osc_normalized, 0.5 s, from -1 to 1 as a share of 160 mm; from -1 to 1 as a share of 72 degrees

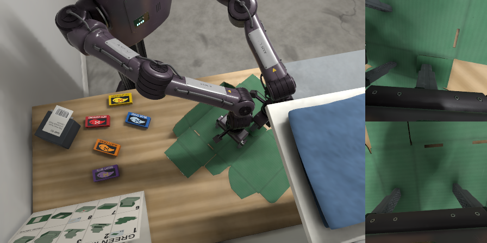R 605 -29 15, 0 0 -100, -100 2 0, 110. L 655 66 23, -1 -33 -94, 4 94 -33, 0. Base. Camera 679 -381 1054, -23 24 -94, 71 71 1

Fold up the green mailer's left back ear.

[-0.001, 0.003, 0.000, 0.000, 0.000, 0.000, -1.00, -0.213, 0.131, 0.254, 0.070, -0.091, 0.026, 1.00, 0.000, 0.000, 0.000]
